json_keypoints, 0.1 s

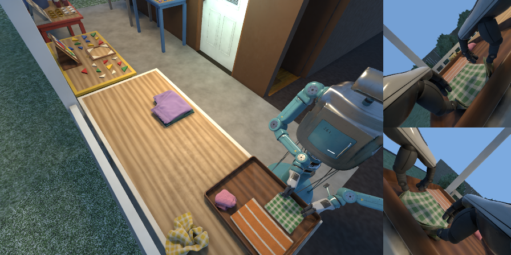R 489 43 855, 39 11 -91, 88 25 41, 24, tips 15 27 124, 21 67 126, 4 67 125. L 489 176 855, 39 -11 -92, -88 25 -40, 24, tips 15 -27 124, 21 -67 125, 4 -66 125. Base. Camera 1223 42 1970, -41 -49 -77, -80 60 4
{"right": {"points": [441.7, 29.0, 964.1, 469.2, 37.2, 845.5, 508.3, 48.3, 863.7], "thumb": [15.4, 27.2, 124.2], "index": [21.0, 66.7, 125.6], "middle": [3.9, 66.6, 124.9]}, "left": {"points": [442.6, 189.2, 964.4, 469.8, 181.4, 845.8, 508.6, 170.5, 863.5], "thumb": [15.0, -27.4, 124.3], "index": [21.1, -66.8, 125.3], "middle": [4.2, -66.0, 125.1]}, "base": [0.0, 0.0, 0.000]}

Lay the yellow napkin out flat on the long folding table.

{"right": {"points": [440.2, 27.5, 965.0, 467.8, 35.7, 846.4, 506.7, 46.7, 864.5], "thumb": [15.5, 27.0, 124.6], "index": [20.8, 66.4, 125.6], "middle": [4.2, 66.4, 125.2]}, "left": {"points": [441.7, 190.2, 965.4, 468.9, 182.4, 846.7, 507.6, 171.5, 864.4], "thumb": [14.8, -27.1, 124.5], "index": [21.1, -65.9, 125.3], "middle": [3.8, -65.8, 124.8]}}
